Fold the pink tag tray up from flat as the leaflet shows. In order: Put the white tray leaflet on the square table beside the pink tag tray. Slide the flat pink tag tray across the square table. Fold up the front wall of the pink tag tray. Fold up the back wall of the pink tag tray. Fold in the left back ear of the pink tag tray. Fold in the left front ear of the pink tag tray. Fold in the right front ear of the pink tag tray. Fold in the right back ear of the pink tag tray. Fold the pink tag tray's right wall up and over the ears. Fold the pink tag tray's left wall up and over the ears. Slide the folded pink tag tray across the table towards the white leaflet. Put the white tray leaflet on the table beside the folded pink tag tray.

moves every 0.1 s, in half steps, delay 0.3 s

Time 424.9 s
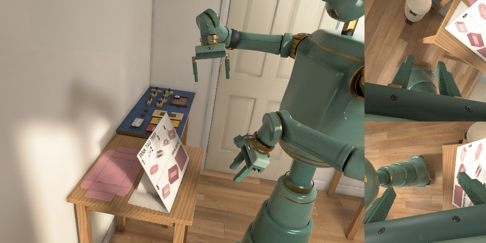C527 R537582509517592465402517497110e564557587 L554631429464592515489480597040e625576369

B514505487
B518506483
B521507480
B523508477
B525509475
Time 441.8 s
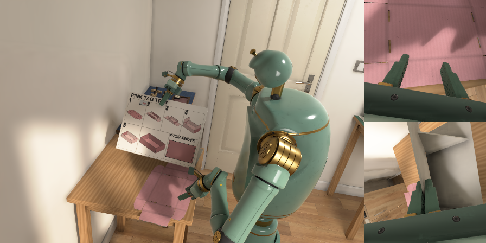C527 R485643573449581470532550581003e576610622 L520713494445576535555501584053e549675402

R466496495500534500500 L477494496492536495497
R469500490498536501500 L477494496492536495500
R470502487498536501500 L477494496490534497496
R473504484498534501500 L477494496490534497500
R474504482497534499500 L478492493492536495497
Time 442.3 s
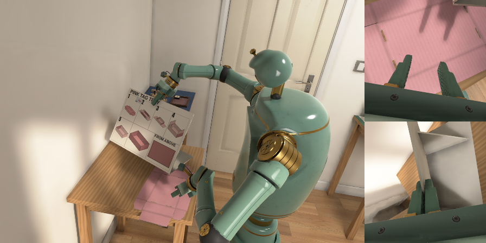C527 R475643573442581489557550565003e566608617 L513712493461581544579505561046e537663396

R476504481497534499500 L478492491492536495500
R476504481498534501500e457482464 L476494494490534495496
R475508484498536501500 L476494494490534495500
R473514484500536500500 L478492493492536496497e469458509
R469524484500534500500 L478492491492536496500e472462510
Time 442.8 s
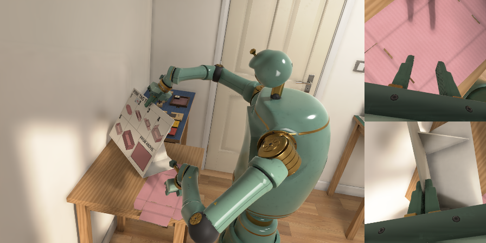C527 R467645569442581508576550542003e554605609 L507711492479586546594506532035e528652395

R462532484498534501500 L478492491490534497496
R463538486498534501500 L478494493490534495500
R468536482499532503500e458520443 L478494493490534495497
R477526472501520502500e468576452 L483494493492526496500
R491518482498514501500e482632462 L490496495496516499500
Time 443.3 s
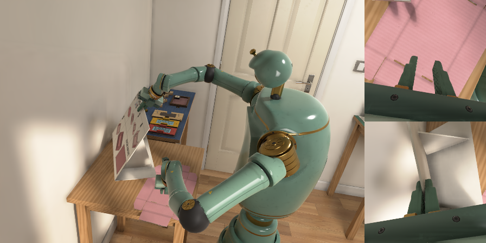C527 R458651565448581527586550514003e541605595 L501709490496590543600504501028e521643399

R499516496498512501500e496644459 L495498498497512499500
R503518508499514503500e503624450 L495496498497512499500
R503520503498514501500e503588450 L493496498497512499500
R504520501500514500500e501556457 L494498496497510499500
R501518497500510500500e502536470 L497498497497506499500
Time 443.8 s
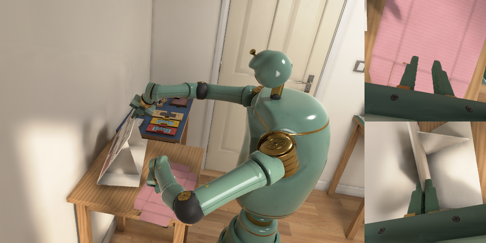C527 R454657561454581536587550499003e536632581 L497708489507592538598501481025e519641402

R503518497e504526482 L499498498
R503514497e505518490
R503506497501502502500e504514492
R501504497
R500504500500500500527
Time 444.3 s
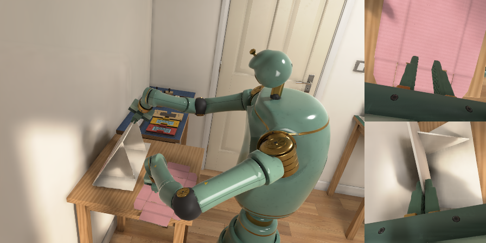C527 R454663561458581540586550491003e537642574 L495708488510593536597499475025e518640404

hold
hold
hold
R504496499500500500510
R511480490e502510487
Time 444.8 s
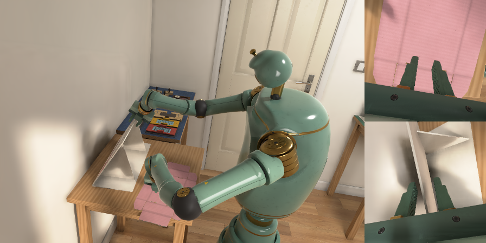C527 R454664561457581541586550491030e537643573 L496708488510593536597499475025e518641404

R520462480e502528459
R531442469e501540425
R536434466e501538404
R528454477e501522427
Re501508468
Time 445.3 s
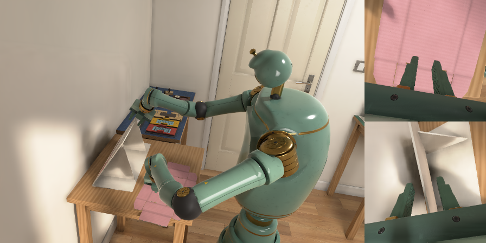C527 R457659558457581540586550491040e537648565 L496708488510593536597499475025e518640404

R503498501
hold
hold
hold
hold
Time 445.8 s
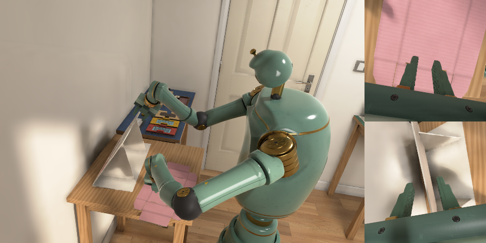C527 R461651554457581541586550491040e537651556 L496708488510593536597499475025e518640404

R500496500
hold
R502498499
hold
hold
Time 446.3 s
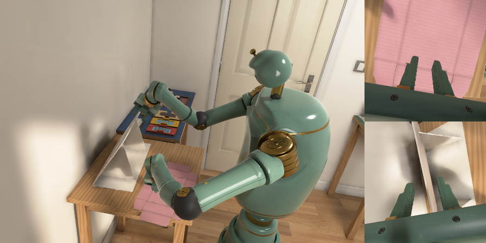C527 R461651554457581541586550491040e537650555 L496708488510593536597499475025e518640404

R518504498508474499503e520532508
R538508495517446500506e540560517
R549508495522436501500e549566525
R547508494522436501503e547550542
R546510492523434500500e546536562
R548514491523436498500e546526575
